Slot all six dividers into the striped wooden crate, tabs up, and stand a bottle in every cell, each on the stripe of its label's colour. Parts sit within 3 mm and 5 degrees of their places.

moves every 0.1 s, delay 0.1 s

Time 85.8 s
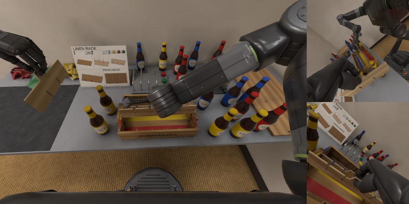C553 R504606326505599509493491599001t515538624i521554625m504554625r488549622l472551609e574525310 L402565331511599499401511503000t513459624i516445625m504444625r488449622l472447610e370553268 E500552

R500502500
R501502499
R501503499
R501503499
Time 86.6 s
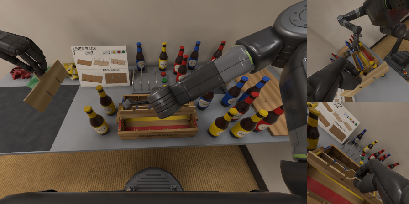C553 R504609327505600508493492599001t515538624i521554625m504554625r488549622l472551609e573527311 L402565331511599499401511503000t513459624i516445625m504444625r488449622l472447610e370553268 E500552

R501502500500500501500
R502503499
R502502499500500501500
R502502498500500501500
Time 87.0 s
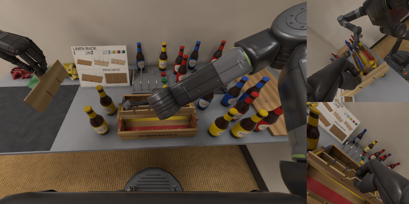C553 R504610327504600508493492599001t515538624i521554625m504554625r488549622l472551609e573528311 L402565331511599499401511503000t513459624i516445625m504444625r488449622l472447610e370553268 E500552

R502502499
R502503499500500501500
R502503499
R502502499
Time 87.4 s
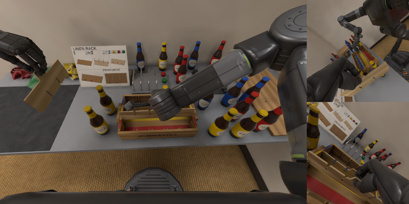C553 R504612327503600508493492599001t515538624i521554625m504554625r488549622l472551609e574529311 L402565331511599499401511503000t513459624i516445625m504444625r488449622l472447610e370553268 E500552

R502502499500500501500
R501502499
R501502499
R501502499500500501500t501511496m501497498
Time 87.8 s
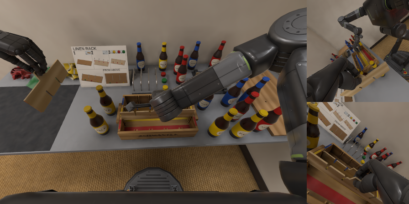C553 R504613327502600508493492599001t515538624i521554625m504554625r488549622l472551609e575531311 L402565331511599499401511503000t513459624i516445625m504444625r488449622l472447610e370553268 E500552

R502502499
R502501499
hold
hold
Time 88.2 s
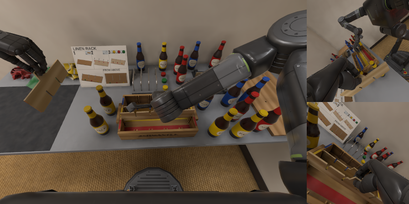C553 R504614327501600508493492599001t515539624i521554625m504555625r488549622l472551609e575532312 L402565331511599499401511503000t513459624i516445625m504444625r488449622l472447610e370553268 E500552

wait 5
R501501499
R501503499501500501500
R502505499
R502507499500500501500
R502508499
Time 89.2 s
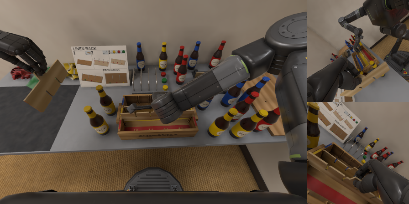C553 R504616327501600508493492599001t515539624i521554625m504555625r488549622l472551609e575533312 L402565331511599499401511503000t513459624i516445625m504444625r488449622l472447610e370553268 E500552

R501509499
R500510499
R501511499
R501511500
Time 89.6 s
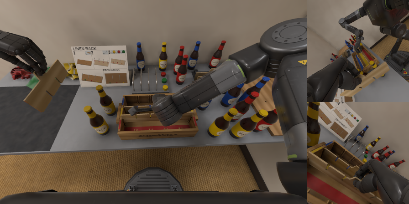C553 R504620327500600508493492599001t515539624i521554625m504555625r488549622l472551609e574536313 L402565331511599499401511503000t513459624i516445625m504444625r488449622l472447610e370553268 E500552

R501511499
R501511499
R501509499
R501507499
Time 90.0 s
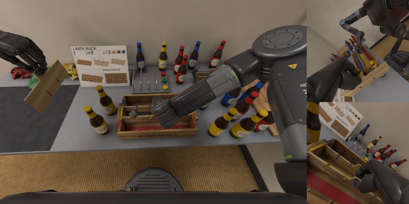C553 R504624327500600508493492599001t515539624i521554625m504555625r488549622l472551609e573539313 L402565330511599499401511503000t513459624i516445625m504444625r488449622l472447610e370553268 E500552

R501505499i499492497m500497500
R501504499
R501503499
R501503499
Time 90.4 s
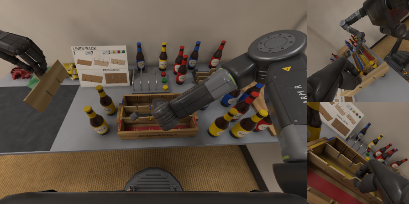C553 R504627327500600508493492599001t515539624i521554625m504555626r488549622l472551609e573541314 L402565330511599499401511503000t513459624i516445625m504444625r488449622l472447610e370553268 E500552

R501504499
hold
hold
hold
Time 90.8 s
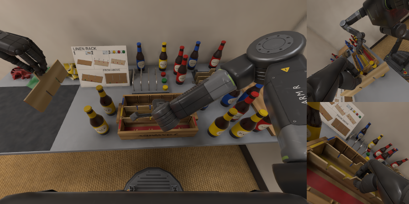C553 R504628327500600508493492599000t515539624i521554625m504555626r488549622l472551609e573542314 L402565331511599499401511503000t513459624i516445625m504444625r488449622l472447610e370553268 E500552

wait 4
Rt502510497m500497498
hold
R502501499
R501500499t502508498i500494498
R501499499t501503499i500498499m500499500
Rt500499500i500501500m500501500
Rr500502500l500502500
Rt500498500i500502500m500502500r500503500l500503500
Rt500498500i500502500m500503500r500504500l500503500
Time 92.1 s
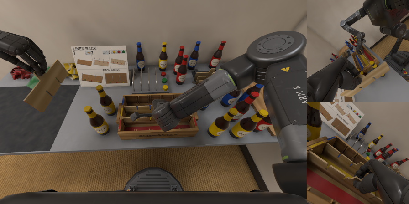C553 R504628327500600508493492599004t515537624i521556626m504556626r488550622l472552609e573542314 L402565331511599499401511503000t513459624i516445625m504444625r488449622l472447610e370553268 E500552

Rt500495500i500506500m500506500r500506500l500506500
Rt500492500i500509500m500509500r500511500l500513500
hold
Rt500496500m500504500r500508500l500509500
